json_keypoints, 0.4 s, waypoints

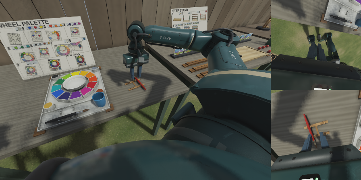R 416 -316 65, 0 1 -100, 24 97 1, 26. L 376 223 133, -8 -28 -96, -27 -92 29, 9. Base. Head -39 46. Camera 92 -51 388, 54 -44 -72, -63 -78 0
{"right": {"points": [416.2, -316.7, 184.6, 410.9, -338.5, 64.5, 421.9, -293.6, 64.8]}, "left": {"points": [385.7, 257.3, 247.3, 371.8, 210.0, 136.9, 379.7, 236.9, 128.3]}, "base": [0.0, 0.0, 0.000], "head": [-0.681, 0.799]}

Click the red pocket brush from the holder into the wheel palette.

{"right": {"points": [418.0, -339.9, 166.6, 413.0, -362.8, 46.7, 422.0, -317.4, 46.6]}, "left": {"points": [386.2, 256.7, 246.7, 372.0, 209.9, 136.1, 379.9, 237.2, 127.5]}, "base": [0.3, 0.0, 0.000], "head": [-0.679, 0.798]}
